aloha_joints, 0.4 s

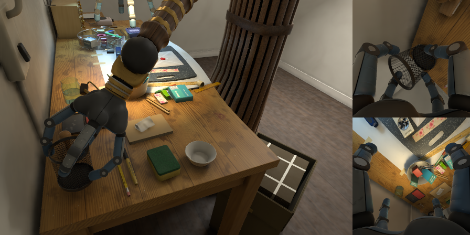R joints 18 44 -81 92 44 -98 -22, 583 74 277, 0 0 -100, 0 100 0, 195, tips 0 -110 179, 109 0 179, 0 109 179, -109 0 179. L joints 5 36 57 41 0 -26 1, 827 608 96, 65 27 -71, -19 -85 -50, 86, tips 0 56 179, 51 1 178, -1 -50 178, -55 -1 179. Torso joints 623. Camera 754 1012 489, -32 -74 -60, -93 36 5
[0.096, 0.625, 0.998, 0.708, 0.003, -0.453, 0.020, 0.44, 0.000, 0.056, 0.179, 0.051, 0.001, 0.178, -0.001, -0.050, 0.178, -0.055, -0.001, 0.179, 0.310, 0.775, -1.421, 1.614, 0.771, -1.706, -0.387, 1.00, 0.000, -0.110, 0.179, 0.109, 0.000, 0.179, 0.000, 0.109, 0.179, -0.109, 0.000, 0.179, 0.623]

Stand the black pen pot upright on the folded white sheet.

[-0.121, 0.497, 1.052, 1.045, 0.009, -0.621, 0.153, 0.36, 0.000, 0.048, 0.177, 0.041, 0.000, 0.175, 0.001, -0.040, 0.176, -0.044, 0.000, 0.176, 0.313, 0.774, -1.422, 1.617, 0.770, -1.707, -0.386, 1.00, 0.000, -0.110, 0.179, 0.109, 0.000, 0.179, 0.000, 0.109, 0.179, -0.109, 0.000, 0.179, 0.623]
